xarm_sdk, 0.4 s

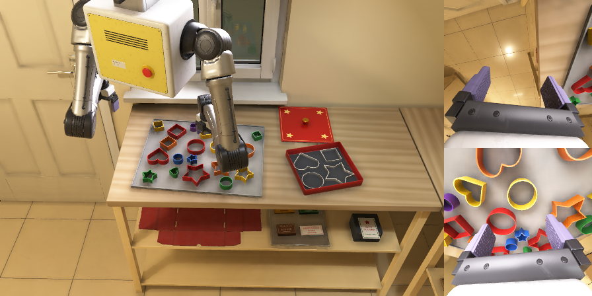R 158 -156 98, 0 -1 -100, -37 -93 1, 94. L 111 324 148, 0 0 -100, 0 -100 0, 94. Base. Camera -1067 -747 1319, 66 29 -69, 40 -92 0
right.set_servo_cartesian([157.6, -156.4, 97.8, 179.6, 0.0, -22.0])
right.set_gripper_position(850)
left.set_servo_cartesian([111.0, 323.8, 148.0, -179.9, 0.0, 0.0])
left.set_gripper_position(850)
base.move(0.0, 0.0, 0.0)

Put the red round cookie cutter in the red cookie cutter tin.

right.set_servo_cartesian([151.1, -105.6, 73.4, 180.1, 0.0, -17.4])
left.set_servo_cartesian([111.2, 323.8, 148.2, -180.0, 0.0, 0.0])
